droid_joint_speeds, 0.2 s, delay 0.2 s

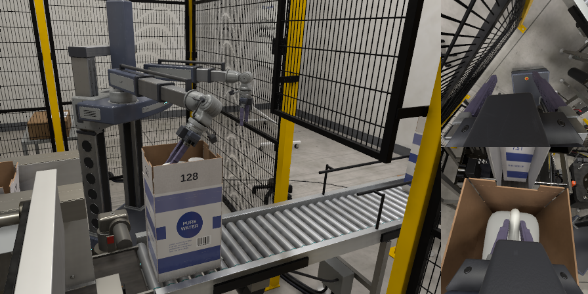R joints 31 163 163 -36 -100 103, 570 -641 1004, -44 -41 -80, -68 73 0, 23. L joints 0 61 69 0 -90 0, 581 170 956, 0 0 -100, 0 -100 0, 80. Torso joints 705. Camera 1085 -1537 1429, -33 88 -33, 93 36 2

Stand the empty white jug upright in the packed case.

[0.13, -0.011, -0.011, 0.45, 0.15, -0.08, 0.76, 0.00, 0.000, 0.000, 0.00, 0.00, 0.00, 0.00, 0.000]
